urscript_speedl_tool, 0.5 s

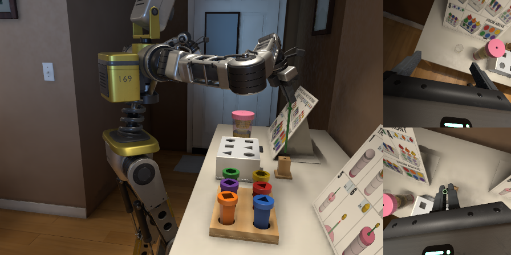R 346 183 1016, 48 86 19, 37 0 -93, 7. L 95 138 1558, 64 77 -4, -7 0 -100, 110. Base. Camera 1274, 0 27 96, 100 -1 0

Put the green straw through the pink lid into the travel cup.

speedl(in_tool([0.005, -0.014, -0.010, 0.02, 0.00, -0.03]), a=5) # right
rq_move(255) # right
speedl(in_tool([0.000, 0.000, 0.000, 0.00, 0.00, 0.00]), a=5) # left
rq_move(0) # left
set_base([0.000, 0.000, 0.000])
